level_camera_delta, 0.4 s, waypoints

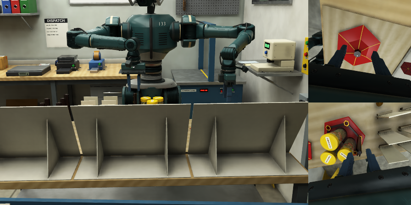R -100 379 1567, 0 100 0, -100 0 -3, 32. L 344 426 1558, 0 100 0, 1 0 -100, 62. Base. Camera 597, 0 28 96, 100 1 0

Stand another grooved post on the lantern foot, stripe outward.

R434471487500471500500 L500500500 B500500500
